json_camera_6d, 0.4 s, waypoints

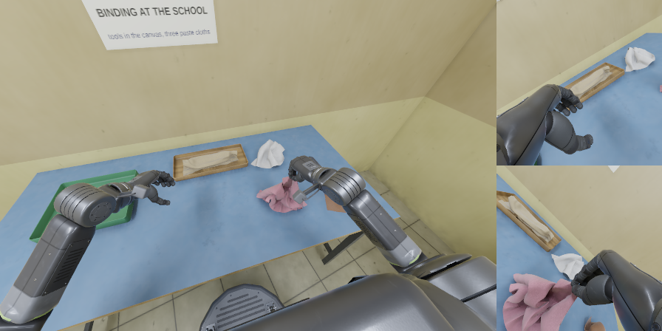R 164 40 619, -5 38 92, -38 -86 34, 0, tips 15 43 124, 21 50 125, 3 51 125, -13 47 121, -27 49 110. L -260 88 553, 29 51 81, 7 83 -55, 50, tips 15 -14 125, 21 -79 125, 4 -79 125, -12 -80 122, -28 -82 109. Base. Camera 664, 0 -69 -72
{"right": {"position": [0.164, 0.040, 0.619], "rotation": [-0.924, 0.334, -0.188, -0.380, -0.861, 0.338], "gripper": 0.000, "thumb": [0.015, 0.043, 0.124], "index": [0.021, 0.050, 0.125], "middle": [0.003, 0.051, 0.125], "ring": [-0.013, 0.047, 0.121], "little": [-0.027, 0.049, 0.110]}, "left": {"position": [-0.260, 0.088, 0.553], "rotation": [0.954, -0.215, -0.208, 0.067, 0.832, -0.551], "gripper": 0.050, "thumb": [0.015, -0.014, 0.125], "index": [0.021, -0.079, 0.125], "middle": [0.004, -0.079, 0.125], "ring": [-0.012, -0.080, 0.122], "little": [-0.028, -0.082, 0.109]}, "base": [0.000, 0.000, 0.000]}

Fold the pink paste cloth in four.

{"right": {"position": [0.124, -0.035, 0.553], "rotation": [-0.900, 0.364, -0.240, -0.417, -0.879, 0.230], "gripper": 0.000, "thumb": [0.017, 0.056, 0.119], "index": [0.020, 0.043, 0.122], "middle": [0.004, 0.046, 0.124], "ring": [-0.013, 0.047, 0.121], "little": [-0.027, 0.049, 0.110]}, "left": {"position": [-0.261, 0.087, 0.554], "rotation": [0.954, -0.215, -0.209, 0.067, 0.832, -0.551], "gripper": 0.051, "thumb": [0.015, -0.014, 0.124], "index": [0.021, -0.079, 0.126], "middle": [0.004, -0.079, 0.125], "ring": [-0.012, -0.080, 0.121], "little": [-0.027, -0.082, 0.109]}, "base": [0.000, 0.000, 0.000]}
